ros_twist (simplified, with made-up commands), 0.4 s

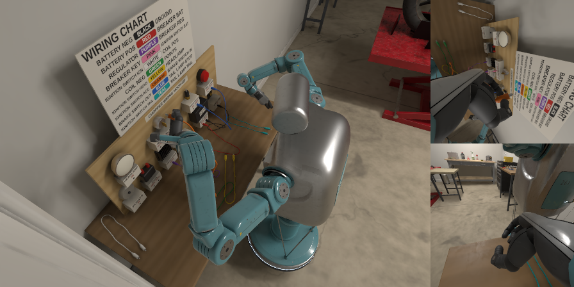R 330 -390 919, -27 -51 -82, -82 57 -8, 11, tips 18 29 106, 18 66 107, 6 44 74. L 394 310 1434, 62 -77 16, -34 -7 94, 2, tips 18 -34 106, 19 -58 108, 6 -44 63. Base. Camera 15 678 1927, 35 -52 -78, -87 -49 -6

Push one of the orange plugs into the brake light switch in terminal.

right_twist: {linear: {x: 0.000, y: 0.000, z: 0.000}, angular: {x: 0.00, y: 0.00, z: 0.00}}
right_gripper: {position: 0.011}
right_thumb: {thumb_x: 0.000, thumb_y: 0.000, thumb_z: 0.000}
right_index: {index_x: 0.000, index_y: 0.000, index_z: 0.000}
right_middle: {middle_x: 0.000, middle_y: 0.000, middle_z: 0.000}
left_twist: {linear: {x: -0.008, y: -0.015, z: 0.020}, angular: {x: -0.02, y: 0.01, z: -0.01}}
left_gripper: {position: 0.000}
left_thumb: {thumb_x: 0.000, thumb_y: 0.000, thumb_z: 0.000}
left_index: {index_x: 0.000, index_y: 0.000, index_z: 0.000}
left_middle: {middle_x: 0.000, middle_y: 0.000, middle_z: 0.000}
cmd_vel: {linear: {x: 0.000, y: 0.000}, angular: {z: 0.000}}
